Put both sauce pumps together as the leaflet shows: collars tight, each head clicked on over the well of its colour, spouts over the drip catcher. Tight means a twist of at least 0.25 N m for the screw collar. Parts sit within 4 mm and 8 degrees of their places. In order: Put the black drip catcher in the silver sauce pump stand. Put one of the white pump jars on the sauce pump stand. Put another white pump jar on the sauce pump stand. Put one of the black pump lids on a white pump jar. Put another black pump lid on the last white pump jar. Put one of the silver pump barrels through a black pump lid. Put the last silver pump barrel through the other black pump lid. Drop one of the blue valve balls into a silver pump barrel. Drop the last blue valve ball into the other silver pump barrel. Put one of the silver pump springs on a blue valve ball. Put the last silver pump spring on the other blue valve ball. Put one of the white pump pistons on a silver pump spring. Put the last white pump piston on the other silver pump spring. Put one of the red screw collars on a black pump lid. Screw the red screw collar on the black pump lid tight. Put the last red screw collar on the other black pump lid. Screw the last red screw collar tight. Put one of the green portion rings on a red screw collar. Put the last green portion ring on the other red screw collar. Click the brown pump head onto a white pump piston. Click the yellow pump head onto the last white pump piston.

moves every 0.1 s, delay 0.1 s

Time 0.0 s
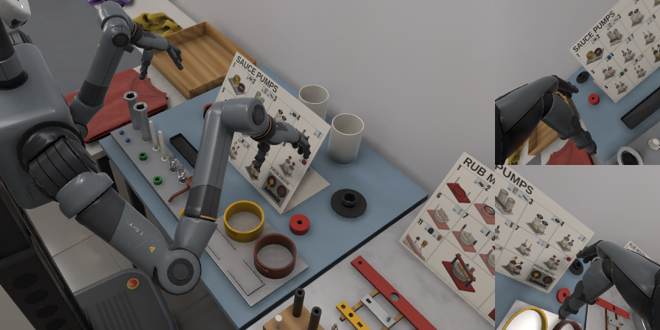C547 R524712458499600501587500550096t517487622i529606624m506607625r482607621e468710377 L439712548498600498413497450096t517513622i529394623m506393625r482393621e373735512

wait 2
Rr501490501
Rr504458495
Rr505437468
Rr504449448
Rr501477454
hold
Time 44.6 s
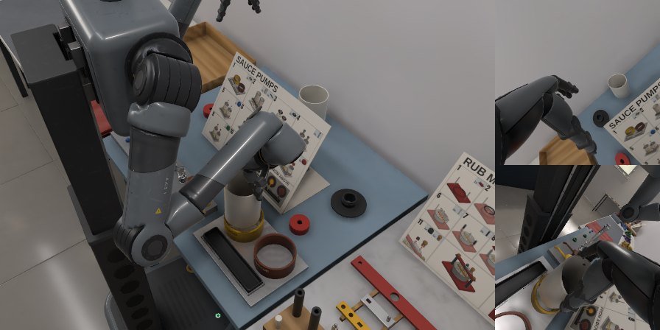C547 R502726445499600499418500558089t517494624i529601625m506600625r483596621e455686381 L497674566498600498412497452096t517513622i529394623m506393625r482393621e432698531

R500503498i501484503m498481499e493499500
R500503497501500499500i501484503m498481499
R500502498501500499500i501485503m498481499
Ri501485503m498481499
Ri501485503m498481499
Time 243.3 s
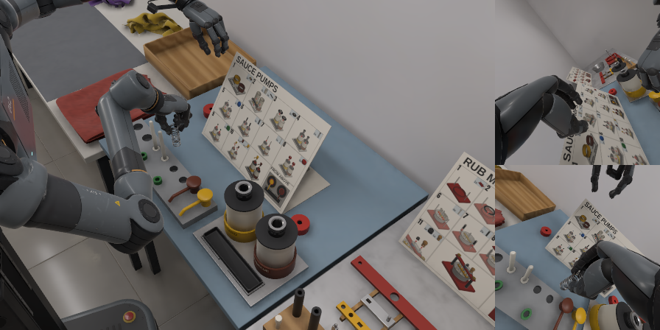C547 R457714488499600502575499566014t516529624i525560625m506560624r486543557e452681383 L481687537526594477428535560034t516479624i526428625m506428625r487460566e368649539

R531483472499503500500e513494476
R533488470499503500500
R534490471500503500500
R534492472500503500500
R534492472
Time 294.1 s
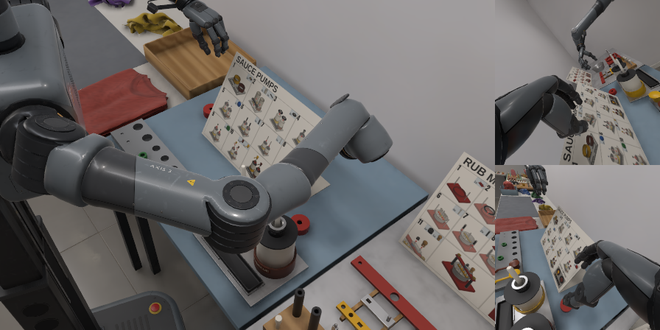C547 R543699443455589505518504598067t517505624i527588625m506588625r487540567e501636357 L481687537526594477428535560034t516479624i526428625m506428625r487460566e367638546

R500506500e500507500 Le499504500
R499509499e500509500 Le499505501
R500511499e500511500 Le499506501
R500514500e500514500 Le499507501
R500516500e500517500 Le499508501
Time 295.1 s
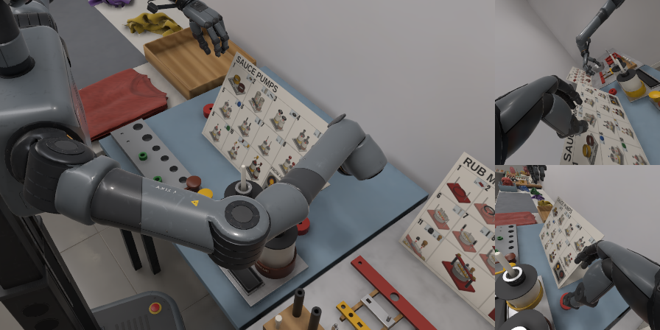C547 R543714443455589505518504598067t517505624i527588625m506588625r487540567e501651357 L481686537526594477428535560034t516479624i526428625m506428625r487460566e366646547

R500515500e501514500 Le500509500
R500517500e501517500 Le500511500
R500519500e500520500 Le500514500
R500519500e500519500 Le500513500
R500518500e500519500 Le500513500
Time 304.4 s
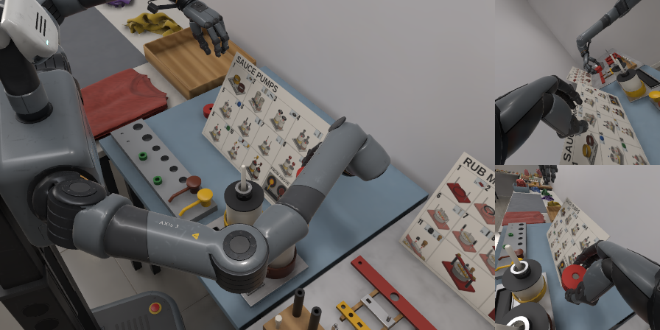C547 R542709442455589500507503600049t516513624i526579625m506579625r486542556e502662356 L481687537526594477428535560034t516479624i526428625m506428625r487460566e367662547

R495468493500494500500
R493473491500492500500
R491479488500490500500
R489486486500488501500
R487491484500487501500
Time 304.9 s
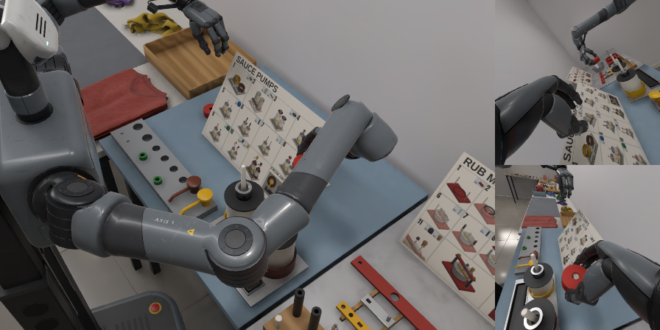C547 R539697437456589494493503600049t516513624i526579625m506579625r487542556e501658355 L481687537526594477428535560034t516479624i526428625m506428625r487460566e367662547

R486494483500487500500
R485497482499486500500
R485499481499486501500e498496494
R485499481500486501500
R485499481500487500500
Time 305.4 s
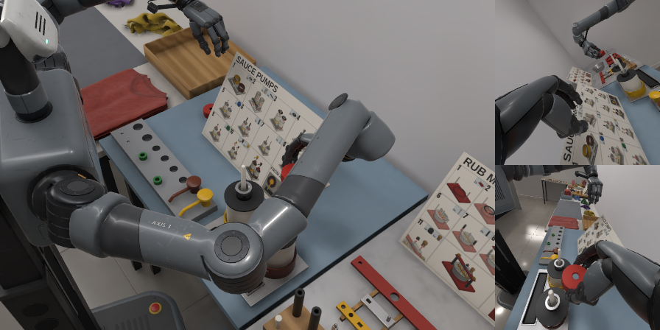C547 R530694426459589482466503594048t516513624i526579625m506579625r486542556e500657350 L481686537526594477428535560034t516479624i526428625m506428625r487460566e367661547

R484500481500487500500
R487500484500488500500
R490503488500491501500
R494505493499495501500
R497507497
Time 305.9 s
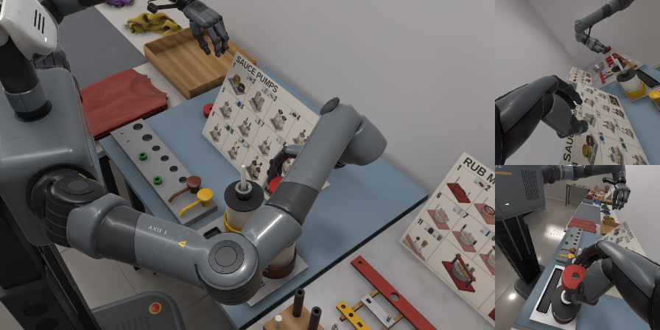C547 R525695418462589475450503586048t516513624i526579625m506579625r487542556e498657347 L481687537526594477428535560034t516479624i526428625m506428625r487460566e367661547

R499508499
R500508499
R500507500
R499505500
R499503500
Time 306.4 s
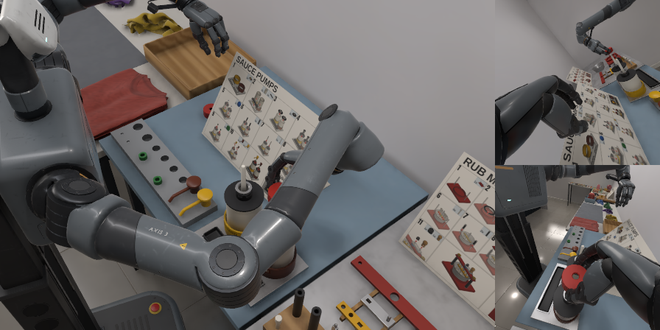C547 R524699418462589474449504586048t516513624i526579625m506579625r486542556e498659346 L481687537526594477428535560034t516479624i526428625m506428625r487460566e367661547

hold
hold
hold
R500501500501500499500
R499503500
R499505499
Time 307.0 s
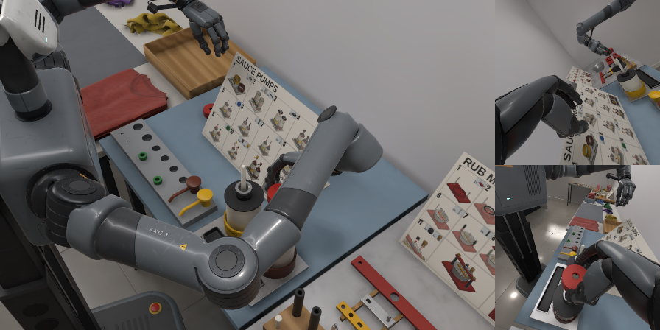C547 R524700418463589474449503586048t516513624i526579625m506579625r487542556e498659346 L481687537526594477428535560034t516479624i526428625m506428625r487460566e367661547

R499506500501500500500
R499507500
R500507500t503517498r500501500
R500507499501500499500
R500507500
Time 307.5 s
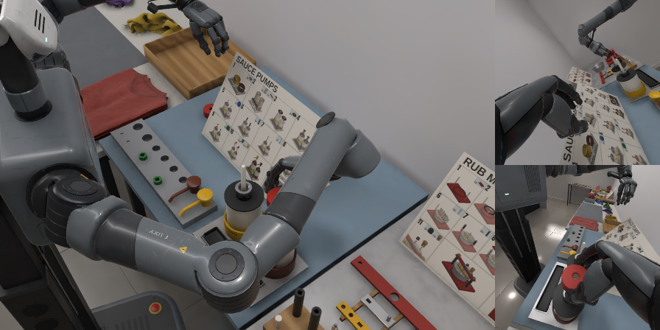C547 R524704418463590475449503586049t517513624i526579625m506578625r486543556e498660345 L481687537526594477428535560034t516479624i526428625m506428625r487460566e367661547

R500505500501500500500
R500503500
R500502500
Rt500517498
hold
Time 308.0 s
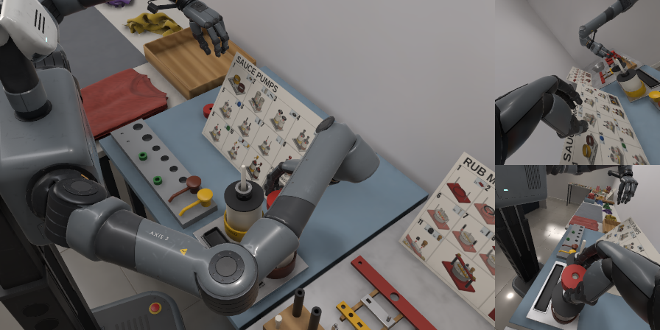C547 R524706418463590476449502586049t518513624i526579625m506578625r486543556e497662345 L481687537526594477428535560034t516479624i526428625m506428625r487460566e367661547

hold
R499500500
R499502500
R500503499
R500504499
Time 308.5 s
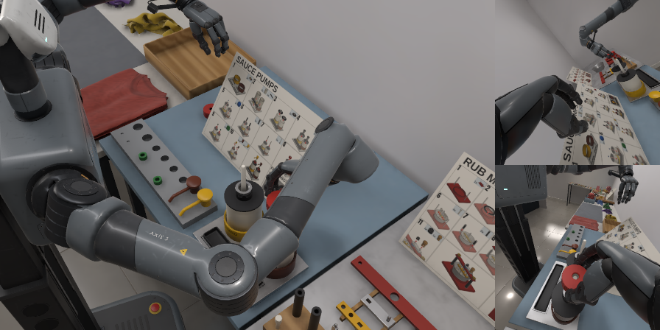C547 R524707418463590476449502586048t517513624i526578625m506578625r486543556e497662345 L481687537526594477428535560034t516479624i526428625m506428625r487460566e367661547

R500504499
R499504499
R499505499501500500500
R500505499
R500505500
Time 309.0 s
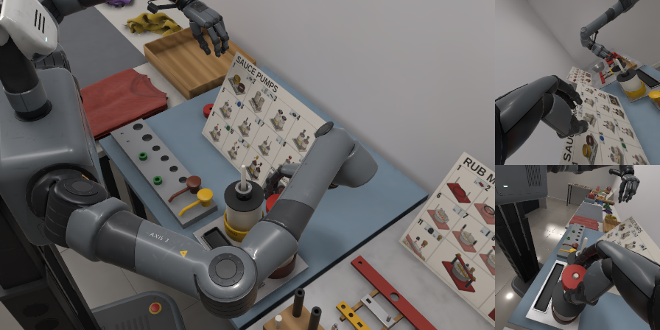C547 R524709417463590477449501586048t517513624i526578625m506578625r486543556e497663344 L481687537526594477428535560034t516479624i526428625m506428625r487460566e367661547

R500506501
R500507501
R500508500
R499509500
R499509500
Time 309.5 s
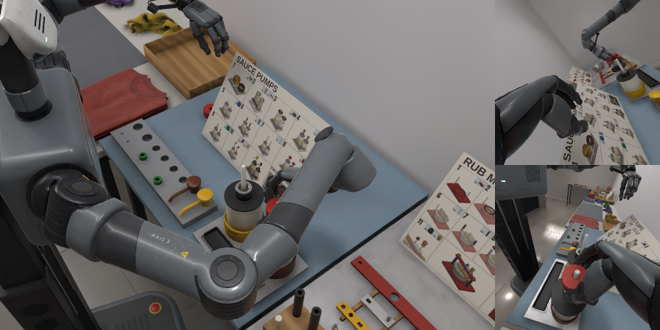C547 R524713418463590477449501586048t517513624i526578625m506578625r486543556e497665344 L481687537526594477428535560034t516479624i526428625m506428625r487460566e367661547

R500508500
R501508499
R500508499
R500508500
R500508500
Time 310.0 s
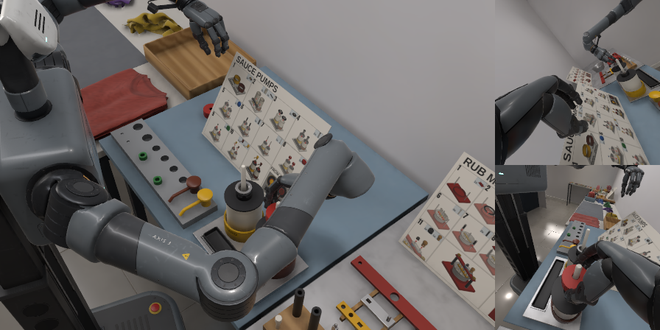C547 R524717418463590477449501586048t517513624i526578625m506578625r486543556e497666345 L481687537526594477428535560034t516479624i526428625m506428625r487460566e367661547

R500508500
R499507500
R500505500
Re501497501
hold
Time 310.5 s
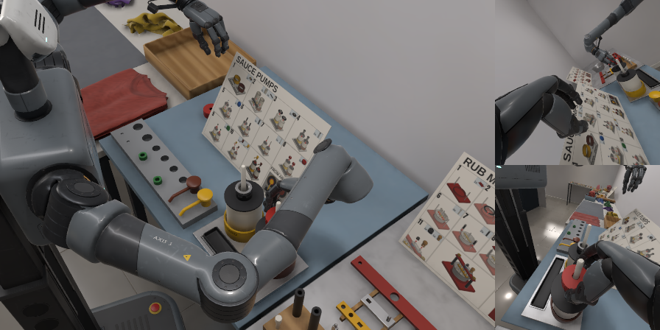C547 R524721418463590477449501586048t517513624i526578625m506578625r486543556e497668345 L481687537526594477428535560034t516479624i526428625m506428625r487460566e367661547

hold
R499500500
hold
hold
R499501500
R499502501
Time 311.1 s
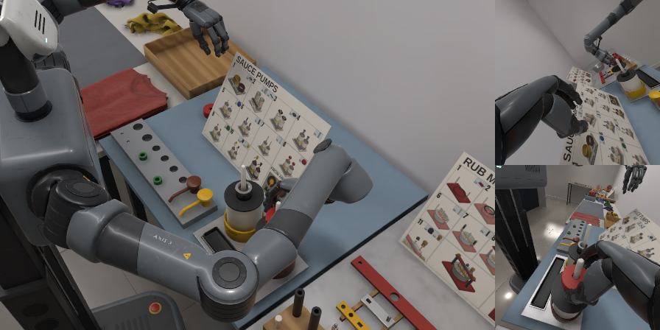C547 R523721418463590477449501586048t517513624i526578625m506578625r486543556e497667345 L481687537526594477428535560034t516479624i526428625m506428625r487460566e367661547

R500503501
R500504501
R500504501
R500504500
R500504500
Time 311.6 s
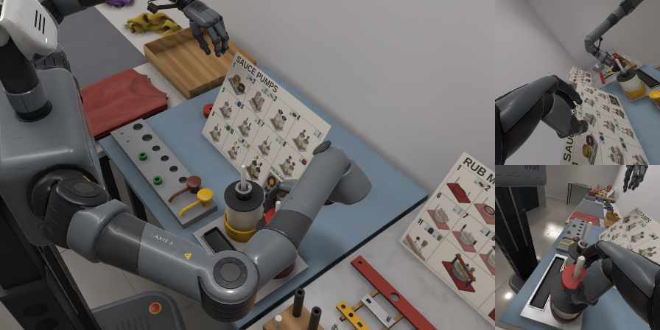C547 R523723418463590477449501586048t517513624i526578625m506578625r486543556e497668345 L481687537526594477428535560034t516479624i526428625m506428625r487460566e367661547

R500503499
R501503499
R501503500
hold
R500501500
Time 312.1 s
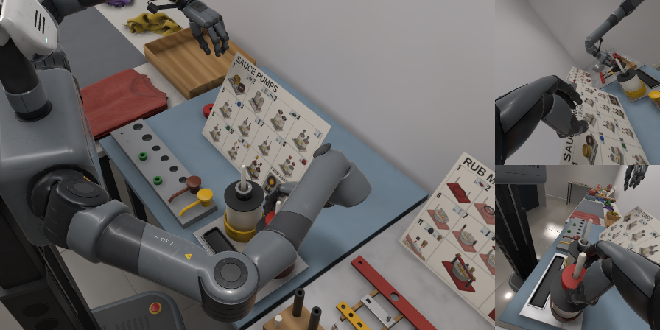C547 R524725418463590477449501586048t517513624i526579625m506578625r486543556e497669346 L481687537526594477428535560034t516479624i526428625m506428625r487460566e367661547

hold
hold
R500501500500503501500t501519497i499490499m500492498
R500501499500506501500m500491498
R500502499500509500500t501520497
R500502499501511500500
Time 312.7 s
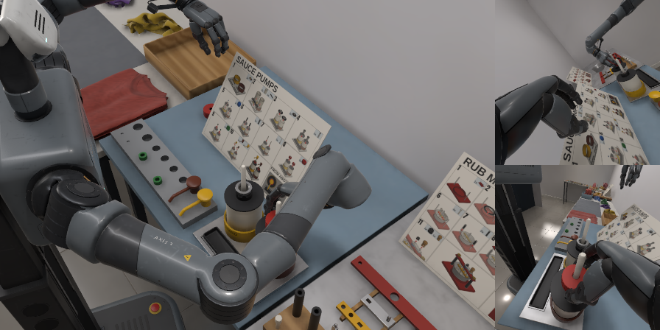C547 R524725418462590479456502590048t517514624i526579625m506578625r486543556e496669344 L481687537526594477428535560034t516479624i526428625m506428625r487460566e367661547

R500502499501513500500
R500502499500513500500
R500502499500513500500
R500502499500513501500
R500502499501513501500
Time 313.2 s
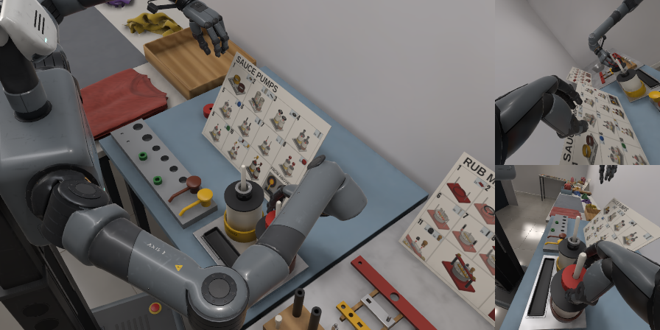C547 R523725418458590489477501597048t517514624i526578625m506578625r486543556e493667337 L481687537526594477428535560034t516479624i526428625m506428625r487460566e367661547

R500502499501513500500
R500502499500513500500
R500502500500514500500e492492489
R501502500500514500500
R501502499500513500500
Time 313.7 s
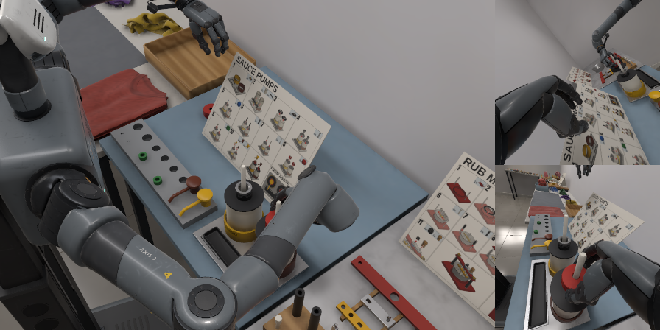C547 R523725418457590498499501600048t517514624i526578625m506578625r486543556e489665331 L481686537526594477428535560034t516479624i526428625m506428625r487460566e367661547

R500502499501513500500
R500502499501513500500
R501502499500513500500
R501502499500513500500
R500502499500513500500
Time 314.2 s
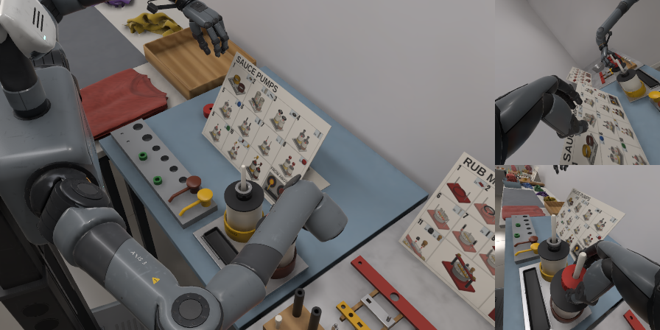C547 R523725417458590509522501597048t517514624i526578625m506578625r486543556e484661326 L481687537526594477428535560034t516479624i526428625m506428625r487460566e367660547

R500502499500513500500
R500502499500513500500
R500502499501513500500
R500502499501511500500
R500502500500508500500
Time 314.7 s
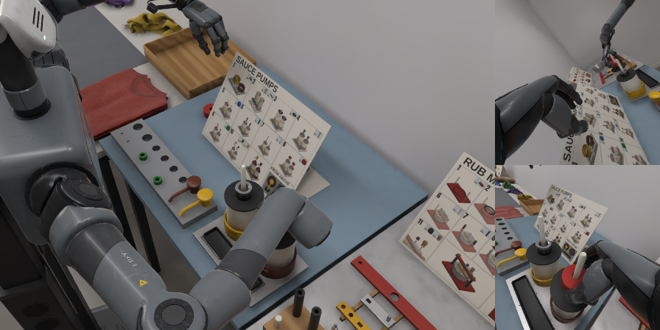C547 R523725417461590519546501589048t517514624i526578625m506578625r486543556e479656320 L481687537526594477428535560034t516479624i526428625m506428625r487460566e367660547

hold
hold
hold
R501502500500503500500
R501502500500506500500
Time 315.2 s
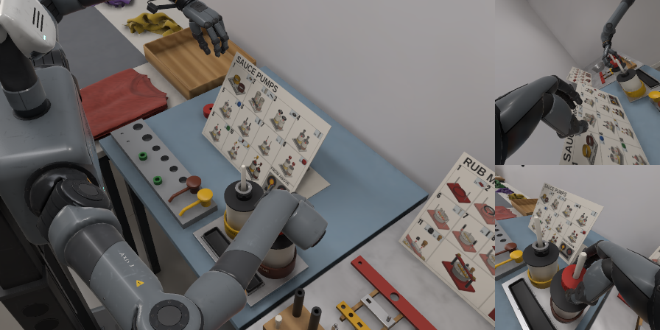C547 R523725417462590520549501587048t517513624i526578625m506578625r486543556e478656320 L481687537526594477428535560034t516479624i526428625m506428625r487460566e367660547

R501502499500509500500
R501502499500511500500
R500503499500512500500
R500503499500512500500
R500502499500512500500
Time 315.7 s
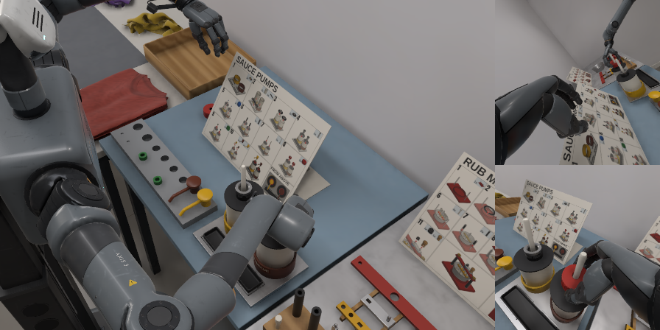C547 R523725417467590527565501576048t517514624i526578625m506578625r486543556e474653317 L481687537526594477428535560034t516479624i526428625m506428625r487460566e367660547

R501503499500512500500
R500503499500512500500
R500503499500512501500
R500503499501512501500
R500503499500512500500
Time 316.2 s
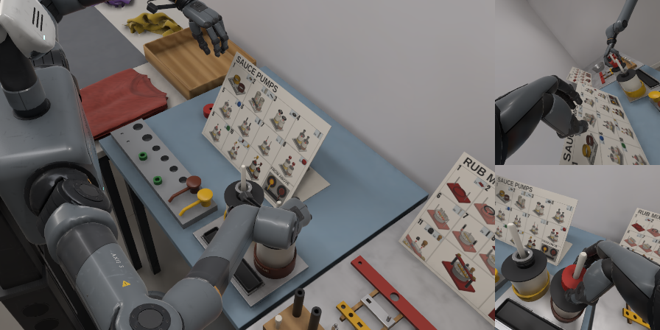C547 R523725417472590533578501562048t517513624i526578625m506578624r486543556e472651316 L481687537526594477428535560034t516479624i526428625m506428625r487460566e367660547

R500503499500512500500
R500503499500513500500
R500502499500513500500
R501502499500512500500
R501503499500512500500
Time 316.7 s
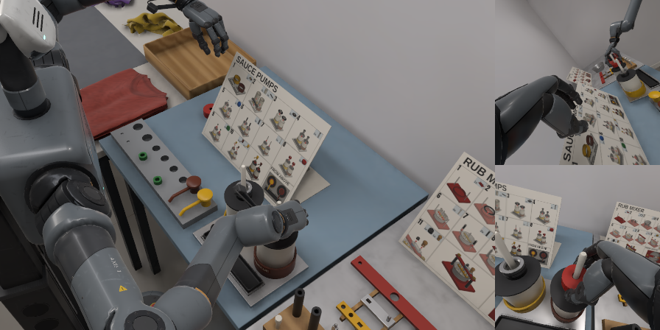C547 R522725417482590539591501541048t517513624i526578625m506578624r486543556e469653313 L481687537526594477428535560034t516479624i526428625m506428625r487460566e367660547

R500502500500512500500
R500502500500512500500
R500503500500512500500
R500503500500512500500
R500502500500512500500
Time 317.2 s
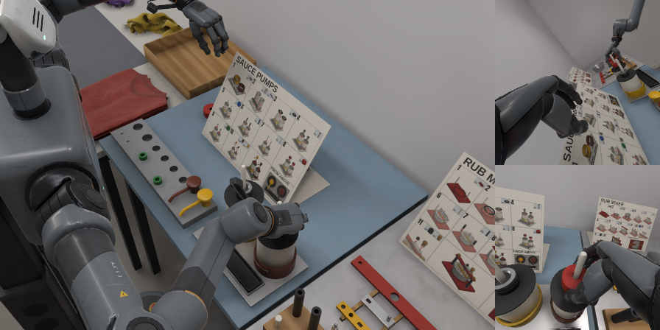C547 R522725417490590542598501521048t517513624i526578625m506578624r486543556e468656313 L481687537526594477428535560034t516479624i526428625m506428625r487460566e367660547

R500503500500510500500
R500503500500507500500
R501503499500504501500
hold
R501502500500501500500
